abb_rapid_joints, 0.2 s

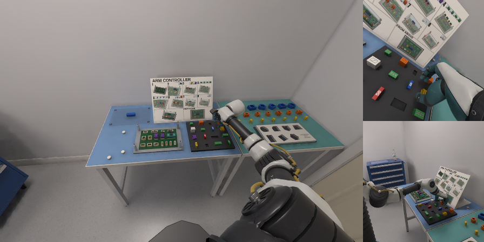R joints 13 53 75 39 -56 22, 466 -633 81, 0 0 -100, 86 -50 0, 37, tips 15 21 124, 24 73 126, 7 73 125, -10 40 66, -21 39 59. Torso joints 321. Base. Head -36 40. Camera 86 -56 687, 59 -45 -68, -59 -81 3
MoveAbsJ [13.2,53.0,74.9,38.7,-56.0,22.1], vmax, fine, tool0;
g_MoveTo 37.2;
Set_thumb [15.0,20.7,124.1];
Set_index [24.0,72.8,125.7];
Set_middle [6.6,73.0,125.1];
Set_ring [-9.9,40.0,65.8];
Set_little [-21.1,39.4,59.3];
Set_torso [320.7];
Set_base [0.0,0.0,0.0];
Set_head [-35.9,39.9];

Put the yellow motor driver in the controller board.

MoveAbsJ [13.7,54.7,70.5,42.4,-53.4,18.1], vmax, fine, tool0;
g_MoveTo 37.0;
Set_thumb [14.9,20.8,124.1];
Set_index [24.0,72.7,125.7];
Set_middle [6.4,73.7,125.1];
Set_ring [-10.0,40.6,65.3];
Set_little [-20.9,39.4,59.4];
